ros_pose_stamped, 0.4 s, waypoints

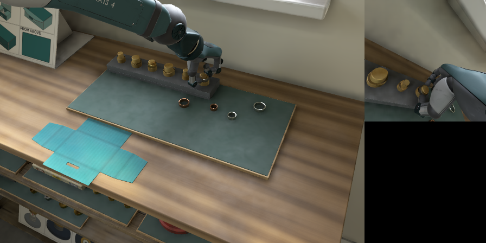R 726 -127 41, 0 0 -100, 98 -21 0, 14, tips 17 25 107, 18 65 108, 7 44 68. Camera 170 -525 584, 53 46 -71, 62 -79 -5
pose: {position: {x: 0.7259, y: -0.1272, z: 0.0412}, orientation: {x: -0.778, y: -0.629, z: 0.001, w: 0.000}}
gripper: {position: 0.0140}
thumb: {thumb_x: 0.0169, thumb_y: 0.0254, thumb_z: 0.1073}
index: {index_x: 0.0178, index_y: 0.0652, index_z: 0.1081}
middle: {middle_x: 0.0066, middle_y: 0.0436, middle_z: 0.0678}

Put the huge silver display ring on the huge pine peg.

pose: {position: {x: 0.7397, y: -0.2703, z: 0.0409}, orientation: {x: -0.833, y: -0.553, z: 0.001, w: 0.000}}
gripper: {position: 0.0245}
thumb: {thumb_x: 0.0168, thumb_y: 0.0195, thumb_z: 0.1062}
index: {index_x: 0.0168, index_y: 0.0748, index_z: 0.1071}
middle: {middle_x: 0.0066, middle_y: 0.0435, middle_z: 0.0737}
